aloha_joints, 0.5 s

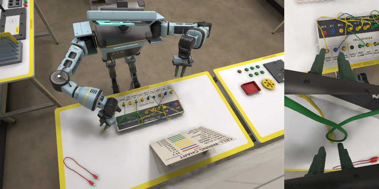R joints 122 36 -106 94 -114 89 119, 593 -277 61, 25 -40 -88, 85 52 0, 28. L joints 139 65 -83 123 -85 87 -141, 474 266 282, 40 -15 -90, -35 -94 0, 28. Torso joints 382. Base. Camera 912 -181 1056, -42 20 -88, 31 95 7
[2.426, 1.129, -1.448, 2.139, -1.481, 1.513, -2.453, 0.25, 2.126, 0.635, -1.848, 1.636, -1.984, 1.551, 2.078, 0.25, 0.382, 0.000, 0.000, 0.000]

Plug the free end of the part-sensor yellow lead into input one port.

[2.426, 1.129, -1.448, 2.138, -1.481, 1.512, -2.454, 0.25, 2.110, 0.633, -1.853, 1.624, -1.997, 1.534, 2.077, 0.25, 0.382, 0.000, 0.000, 0.000]
